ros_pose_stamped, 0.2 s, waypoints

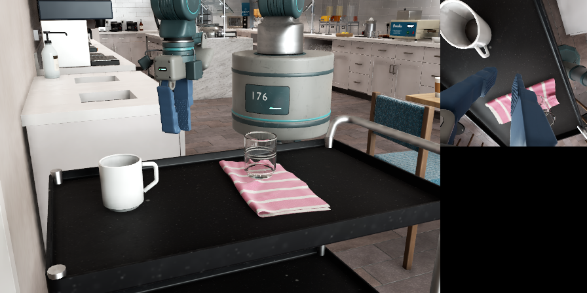R 665 -19 992, -1 1 -100, -100 3 1, 32. Camera 1415 414 1215, -87 -40 -30, -41 91 -1
pose: {position: {x: 0.6648, y: -0.0190, z: 0.9924}, orientation: {x: 0.698, y: -0.716, z: -0.005, w: 0.002}}
gripper: {position: 0.0322}

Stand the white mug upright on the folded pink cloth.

pose: {position: {x: 0.7093, y: -0.0634, z: 0.9929}, orientation: {x: 0.772, y: -0.636, z: -0.002, w: 0.004}}
